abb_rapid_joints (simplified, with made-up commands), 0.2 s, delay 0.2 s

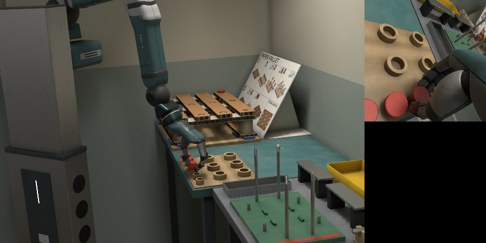R joints 99 68 105 -30 0, -7 -520 25, 0 0 -100, -15 -99 0, 28, tips 15 26 124, 21 67 126, 4 69 125. Torso joints 868. Base. Camera -1341 -1272 563, 83 49 -25, 49 -87 -6
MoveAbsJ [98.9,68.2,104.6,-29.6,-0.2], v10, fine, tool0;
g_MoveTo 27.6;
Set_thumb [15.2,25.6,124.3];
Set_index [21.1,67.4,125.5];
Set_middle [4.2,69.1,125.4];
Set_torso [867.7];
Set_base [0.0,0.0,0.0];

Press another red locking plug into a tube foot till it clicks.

MoveAbsJ [95.9,55.4,115.8,-28.1,0.0], v300, fine, tool0;
g_MoveTo 12.0;
Set_thumb [16.2,38.6,121.3];
Set_index [21.1,57.4,122.5];
Set_middle [4.2,63.1,123.4];
